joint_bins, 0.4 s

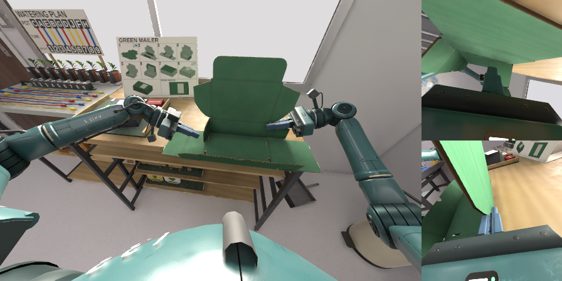R joints 47 29 -21 72 107 -88 113, 547 -142 60, 0 95 -31, 100 0 0, 2. L joints 68 57 -73 99 -53 51 -61, 486 119 39, 10 -86 -50, 99 12 0, 0. Torso joints 255. Base. Head 8 43. Camera 111 12 368, 72 10 -68, 14 -99 0

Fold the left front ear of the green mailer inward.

128 128 128 128 128 128 128 0 118 154 137 142 142 139 111 0 128 128 128 128 128 128
